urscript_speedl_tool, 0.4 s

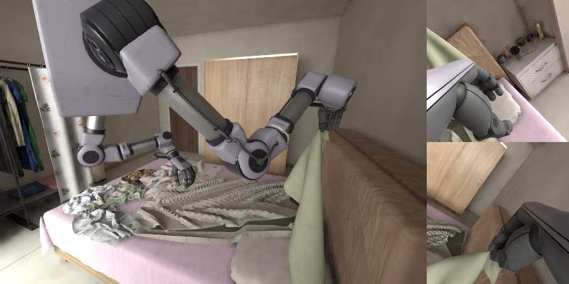R 417 114 670, 22 90 38, 45 -44 78, 0, tips 13 39 123, 20 47 125, 5 50 127, -11 47 122, -28 49 110. L -147 423 789, 10 99 -13, -81 16 57, 44, tips 15 -17 125, 23 -76 125, 5 -76 125, -13 -76 121, -34 -77 109. Base. Camera 1380, 0 25 97, 100 -1 0

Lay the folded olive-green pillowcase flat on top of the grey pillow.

speedl(in_tool([0.000, 0.000, 0.000, 0.00, 0.00, 0.00]), a=5) # right
rq_move(255) # right
set_thumb([0.000, 0.000, 0.000]) # right
set_index([0.000, 0.000, 0.000]) # right
set_middle([0.000, 0.000, 0.000]) # right
set_ring([0.000, 0.000, 0.000]) # right
set_little([0.000, 0.000, 0.000]) # right
speedl(in_tool([0.000, 0.000, 0.000, 0.00, 0.00, 0.00]), a=5) # left
rq_move(138) # left
set_thumb([0.000, 0.000, 0.000]) # left
set_index([0.000, 0.000, 0.000]) # left
set_middle([0.000, 0.000, 0.000]) # left
set_ring([0.000, 0.000, 0.000]) # left
set_little([0.000, 0.000, 0.000]) # left
set_base([0.062, 0.157, -0.182])
